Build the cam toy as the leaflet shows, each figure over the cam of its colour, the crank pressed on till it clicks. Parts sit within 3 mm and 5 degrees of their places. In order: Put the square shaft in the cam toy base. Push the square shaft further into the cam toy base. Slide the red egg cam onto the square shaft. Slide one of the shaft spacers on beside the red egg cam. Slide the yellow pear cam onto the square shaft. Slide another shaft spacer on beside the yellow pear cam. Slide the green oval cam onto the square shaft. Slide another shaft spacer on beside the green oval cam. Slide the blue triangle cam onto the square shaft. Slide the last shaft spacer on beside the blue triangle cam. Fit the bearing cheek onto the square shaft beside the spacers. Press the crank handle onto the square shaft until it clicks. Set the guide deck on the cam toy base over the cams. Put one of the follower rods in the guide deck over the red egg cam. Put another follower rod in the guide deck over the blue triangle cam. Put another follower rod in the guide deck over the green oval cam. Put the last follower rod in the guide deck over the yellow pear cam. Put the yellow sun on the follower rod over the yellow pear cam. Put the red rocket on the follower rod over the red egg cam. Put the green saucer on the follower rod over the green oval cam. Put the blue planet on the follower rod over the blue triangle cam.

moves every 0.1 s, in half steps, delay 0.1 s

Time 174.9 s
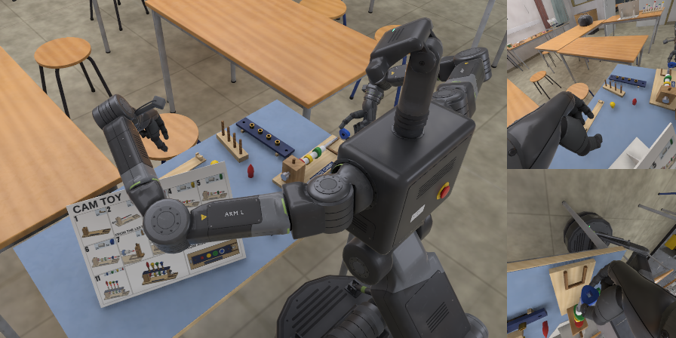C545 R581763553414531460549573453021t515521624i515570625m507545562r490543556l478542551e665691543 L440708477536593501512496401018t515477624i515430625m506457574r490460566l478461560e457686388

R501498498 L606502504488472486500t500497500i500505500
L602502505486472487500t500497500i500505500
L598502506486472487500t500497500i500505500e501488496
L597506509488472486500t500496500i500505500e499488504
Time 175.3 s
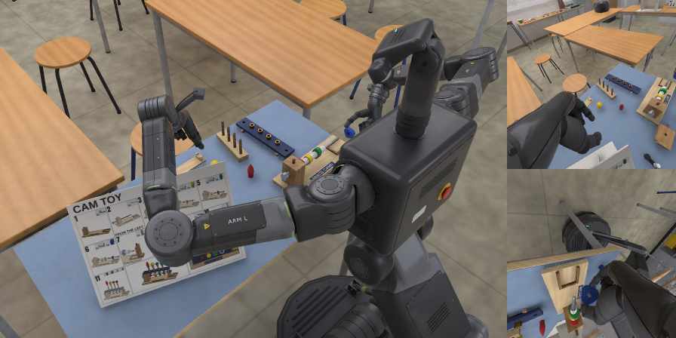C545 R583762552414531460549573452021t515521624i515570625m507545562r490543556l478542551e667690542 L464708478543590500531485406012t515473624i515436626m507457574r490460566l478461560e458685382

L591516510488472486500t500496500i501506500
L583530512486472487500t500496500i501506500
L571544513486472487500t500496500
L564560515488474486500t500496500
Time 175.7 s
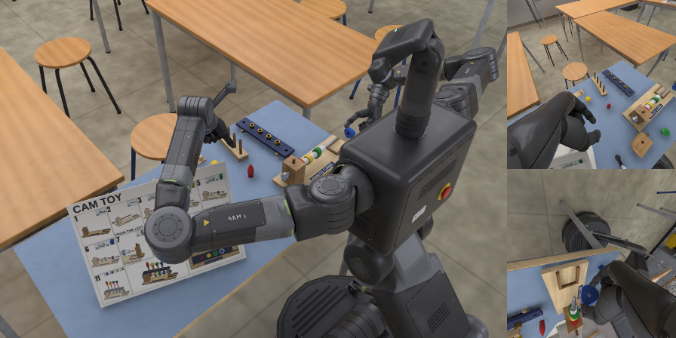C545 R583762552414531460549573452021t515521624i515570625m507545562r490543556l478542551e667690542 L483711480551586502547474416004t515469624i516442626m506456574r490460566l478461560e457684384

L556574517488472486500t500496500
L548586519486472487500t500496500
L544590520486472487500t500498499i500504499l501500499
L545594522488472486500t501491497i502511496m500500498r500499498l501500498
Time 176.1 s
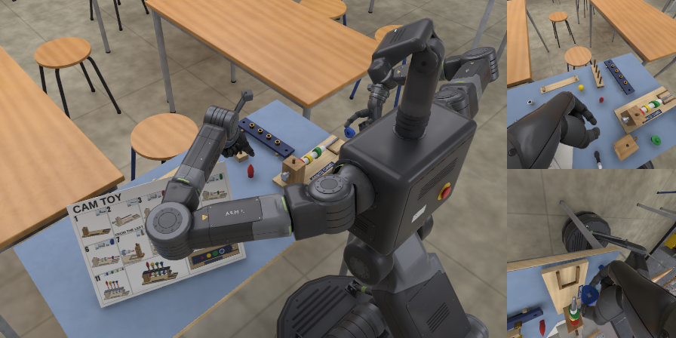C545 R583762552414531460549573452021t515521624i515570625m507545562r490543556l478542551e667690542 L496726484558581505560462430000t515464624i516444626m506456574r490460566l478461560e457689390

L544592520489472488500t500499500i500501500m500500501r500499500l501500500e503538538
L542592518487472489500t501494498i501505498m500500499r500500499l500500499
L544592518487472489500t501487496i502511495m500500497r500500497l500500498
L546594517487472489500t499501501i499496501m500500501r500500501l500500501
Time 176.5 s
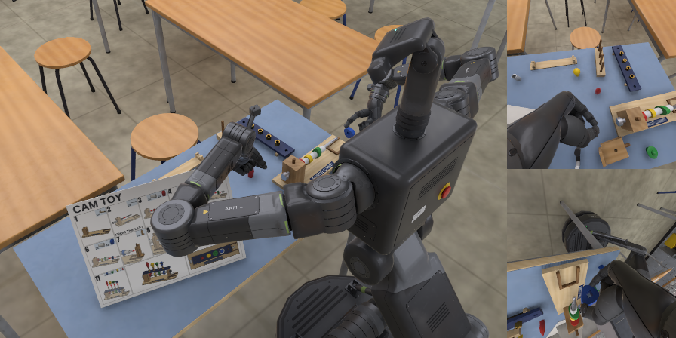C545 R583762552414531460549573452021t515521624i515570625m507545562r490543556l478542551e667690542 L505745489564576510568450446000t515461623i517448625m506456574r490460565l479461559e458698399

L544590518489472488500
L542586518489474488500t500502501r500500502l500500502
L525554510492484494500
hold
